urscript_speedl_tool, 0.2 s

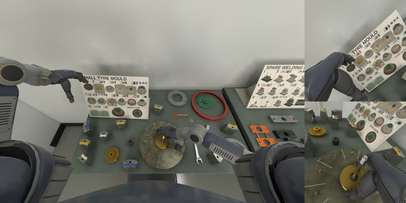R 60 667 164, -25 93 -27, -71 1 70, 71, tips 15 3 125, 23 89 126, 6 90 125, -10 43 56, -22 42 50. L -342 383 325, 0 100 0, -17 0 -99, 96, tips 15 12 123, 21 -106 124, 4 -106 125, -13 -107 122, -28 -104 102. Base. Head 0 56. Camera 706, 0 83 56, 100 0 0

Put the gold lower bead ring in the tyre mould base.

speedl(in_tool([-0.005, -0.006, 0.015, 0.00, 0.00, 0.00]), a=5) # right
rq_move(177) # right
set_thumb([-0.007, -0.065, 0.020]) # right
set_index([0.002, 0.033, 0.005]) # right
set_middle([0.002, 0.031, 0.006]) # right
set_ring([0.000, 0.000, 0.000]) # right
set_little([0.000, 0.000, 0.000]) # right
speedl(in_tool([0.000, 0.000, 0.000, 0.00, 0.00, 0.00]), a=5) # left
rq_move(0) # left
set_thumb([0.000, 0.000, 0.000]) # left
set_index([0.000, 0.000, 0.000]) # left
set_middle([0.000, 0.000, 0.000]) # left
set_ring([0.000, 0.000, 0.000]) # left
set_little([0.000, 0.000, 0.000]) # left
set_base([0.000, 0.000, 0.00])
set_head([0.00, 0.00])
